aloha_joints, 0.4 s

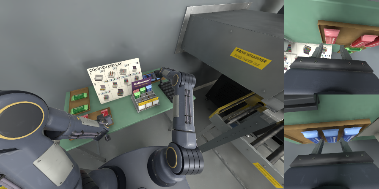R joints 13 59 -6 52 18 24 135, 776 -347 913, 69 11 -71, -15 99 0, 56. L joints -45 31 -26 142 -132 35 -24, 418 148 934, 70 11 -71, -15 99 0, 56. Torso joints 522. Base. Camera 49 -22 1533, 63 -18 -75, -27 -96 0
[-0.783, 0.537, -0.457, 2.473, -2.305, 0.608, -0.420, 0.51, 0.231, 1.036, -0.108, 0.912, 0.310, 0.421, 2.365, 0.51, 0.522, 0.000, 0.000, 0.000]

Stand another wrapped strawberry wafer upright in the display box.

[-0.783, 0.537, -0.457, 2.474, -2.306, 0.608, -0.419, 0.51, 0.268, 1.085, -0.067, 0.910, 0.327, 0.371, 2.312, 0.38, 0.522, 0.000, 0.000, 0.000]
